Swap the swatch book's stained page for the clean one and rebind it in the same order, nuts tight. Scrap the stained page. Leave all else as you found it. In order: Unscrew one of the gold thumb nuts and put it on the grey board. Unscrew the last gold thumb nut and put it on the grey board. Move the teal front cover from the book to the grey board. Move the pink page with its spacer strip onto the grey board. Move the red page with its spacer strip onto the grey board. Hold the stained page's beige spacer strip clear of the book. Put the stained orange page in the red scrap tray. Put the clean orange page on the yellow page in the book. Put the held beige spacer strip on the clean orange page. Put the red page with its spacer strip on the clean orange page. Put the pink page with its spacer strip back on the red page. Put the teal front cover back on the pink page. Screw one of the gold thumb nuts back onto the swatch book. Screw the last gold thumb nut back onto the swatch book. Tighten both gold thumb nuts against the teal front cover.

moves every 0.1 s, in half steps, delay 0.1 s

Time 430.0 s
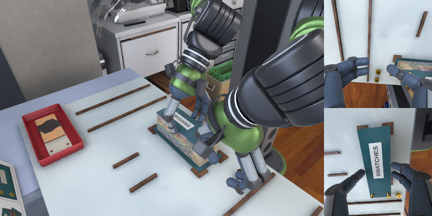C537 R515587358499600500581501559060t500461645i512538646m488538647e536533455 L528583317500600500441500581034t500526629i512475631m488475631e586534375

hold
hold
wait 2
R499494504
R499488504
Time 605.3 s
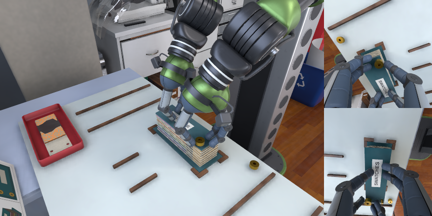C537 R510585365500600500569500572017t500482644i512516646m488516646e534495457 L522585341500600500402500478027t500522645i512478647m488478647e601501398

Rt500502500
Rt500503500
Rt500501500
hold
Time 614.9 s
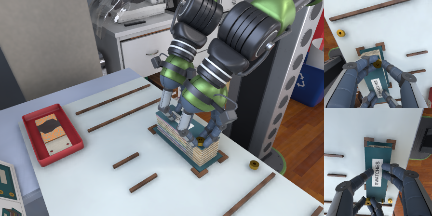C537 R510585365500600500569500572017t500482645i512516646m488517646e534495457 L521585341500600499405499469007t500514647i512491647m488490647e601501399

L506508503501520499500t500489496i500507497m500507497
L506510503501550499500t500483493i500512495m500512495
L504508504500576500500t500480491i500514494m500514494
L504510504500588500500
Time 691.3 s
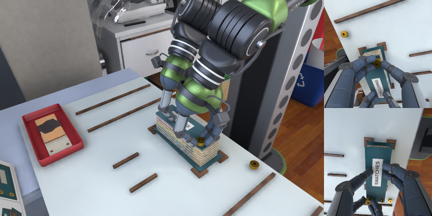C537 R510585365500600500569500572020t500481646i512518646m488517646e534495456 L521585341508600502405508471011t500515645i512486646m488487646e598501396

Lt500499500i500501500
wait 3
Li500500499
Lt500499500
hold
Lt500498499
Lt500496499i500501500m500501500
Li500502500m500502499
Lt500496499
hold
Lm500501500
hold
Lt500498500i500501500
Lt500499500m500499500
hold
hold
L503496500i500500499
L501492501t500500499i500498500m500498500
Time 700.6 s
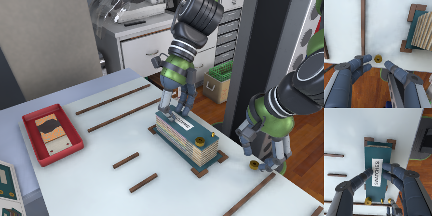C537 R510585365500600500569500572020t500481646i512518646m488517646e534495456 L553596337501600499441502581028t500523645i512478647m488478647e599501392

L499510501
L499514501
L499516501
L500516503
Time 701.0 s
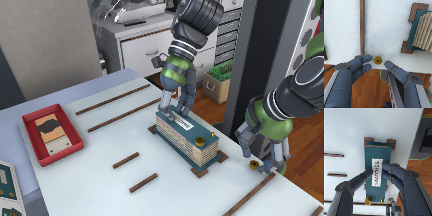C537 R510585365500600500569500572020t500481646i512518646m488517646e534495456 L553598337501600498441502581028t500523645i512478647m488478647e598501391

L500516503
L499512501
L499508501
hold
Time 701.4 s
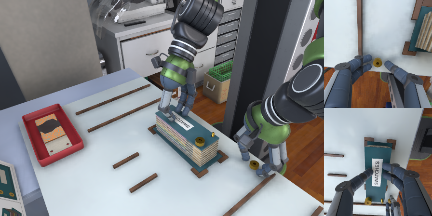C537 R510585365500600500569500572020t500481646i512518646m488517646e534495456 L553601337501600499441502581028t500523645i512478647m488478647e598500390

hold
hold
L500500500
L499498499
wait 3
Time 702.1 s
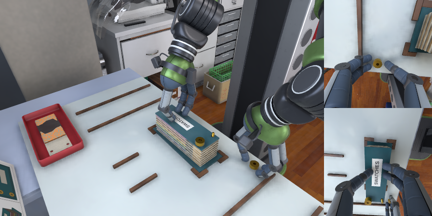C537 R510585365500600500569500572020t500481646i512518646m488517646e534495456 L553601337501600499441502581028t500523645i512478647m488478647e597500389

hold
Lt500496500i500505499m500504500
Lt500489500i500506499m500510500
Li500506500m500505500
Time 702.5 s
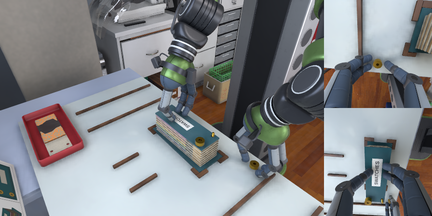C537 R510585365500600500569500572020t500481645i512518646m488517646e534495456 L553601337501600499441502581024t500521645i512480647m488480647e597500389

Lt500495500i500505500m500505500
Lt500497500i500504500m500504500
Lt500498499i500501499m500502499
Lt500494498i500503499m500504498
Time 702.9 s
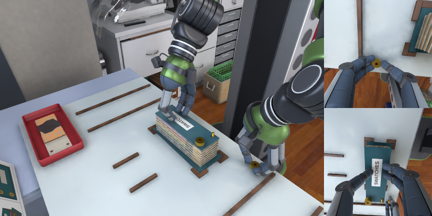C537 R510585365500600500569500572020t500481645i512518646m488517646e534495456 L553601337501600499441502581011t500514646i512486647m488486647e597500389

Lt500498499i500501500m500502499
Lt500496498i500503499m500504499
Lt500495498i500504499m500505499
hold
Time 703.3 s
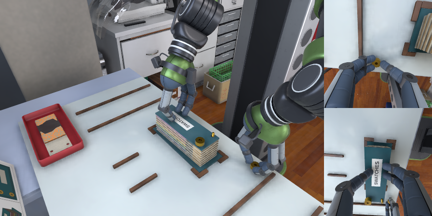C537 R510585365500600500569500572020t500481646i512518646m488517646e534495456 L553601337501600498441502581009t500513644i512487646m488487646e597500389

hold
Lt500498500
hold
hold
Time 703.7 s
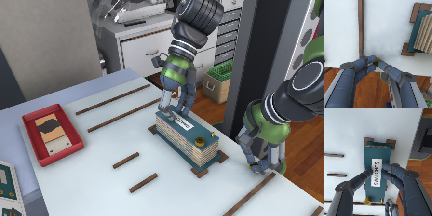C537 R510585365500600500569500572020t500481646i512518646m488517646e534495456 L552600337501600498441502581002t500509643i512489645m488489645e597500389

hold
hold
hold
hold
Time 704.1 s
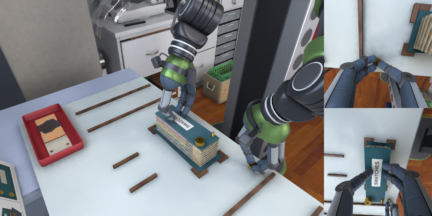C537 R510585365500600500569500572020t500481646i512518646m488517646e534495456 L552600337501600498441502581002t500509643i512489645m488490645e597500389

hold
hold
hold
hold
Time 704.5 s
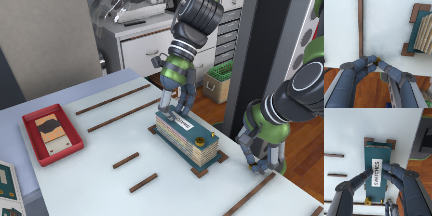C537 R510585365500600500569500572020t500481646i512518646m488517646e534495456 L552600337501600498441502581002t500509643i512489645m488490645e597500389

L503510503
hold
hold
hold
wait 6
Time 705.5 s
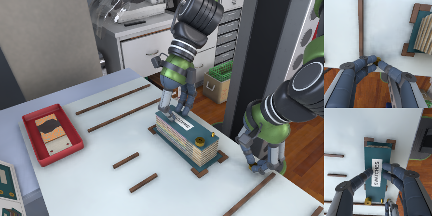C537 R510585365500600500569500572020t500481646i512518646m488517646e534495456 L552600337501600498441502581002t500509643i512488645m488490645e597500389

hold
hold
hold
hold
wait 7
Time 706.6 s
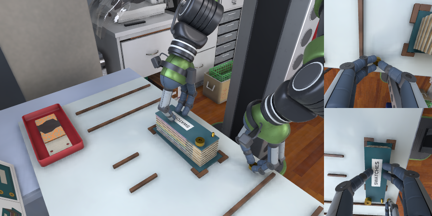C537 R510585365500600500569500572020t500481646i512518646m488517646e534495456 L552600337501600498441502581002t500509643i512488645m488490645e597500389

hold
hold
hold
hold
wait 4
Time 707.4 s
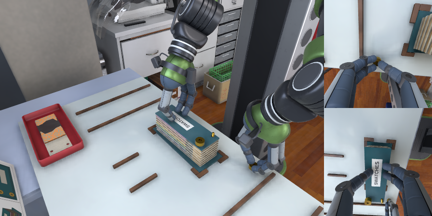C537 R510585365500600500569500572020t500481646i512518646m488517646e534495456 L552600337501600498441502581002t500509643i512488645m488490645e597500389

hold
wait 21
R501500501 L503508503
R501498501 L503506503
R500496500
